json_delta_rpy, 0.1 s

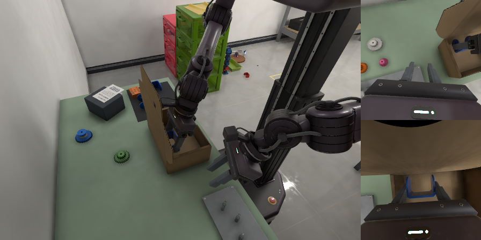R 470 44 876, 34 -1 -94, -1 -100 1, 65. L 425 240 933, 54 -20 -82, -35 -94 0, 36. Base. Camera 612 465 1396, -28 -67 -69, -93 38 0

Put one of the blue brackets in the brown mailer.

{"right": {"position": {"x": 0.5, "y": -1.1, "z": -14.1}, "grip": 0.51}}
